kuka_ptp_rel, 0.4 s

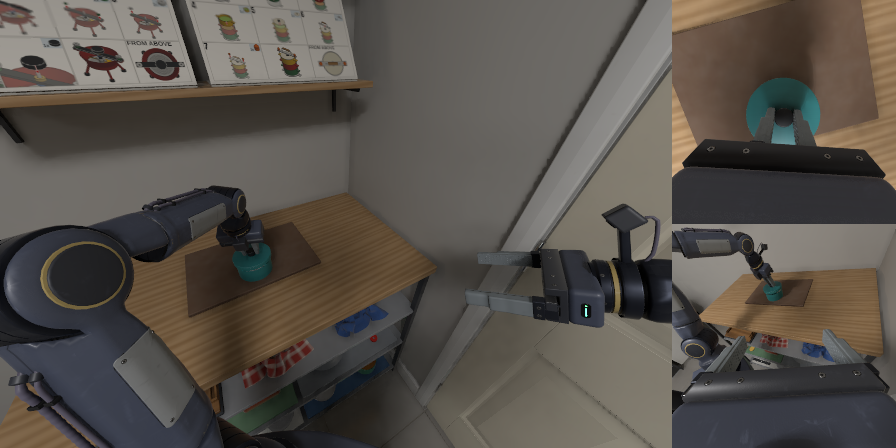R joints -1 -17 -6 106 42 75 104, 346 -153 282, 32 84 -43, 90 -41 -14, 110. L joints -10 11 -24 92 -21 55 16, 487 387 97, 30 13 -95, 40 -92 0, 26. Torso joints 382. Base. Camera 57 20 561, 79 18 -59, 23 -97 0

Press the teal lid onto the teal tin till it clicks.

L: PTP_REL {A1 0.62, A2 0.76, A3 -0.17, A4 1.28, A5 0.18, A6 -2.17, A7 -0.03}
L: GRIP(0.0)
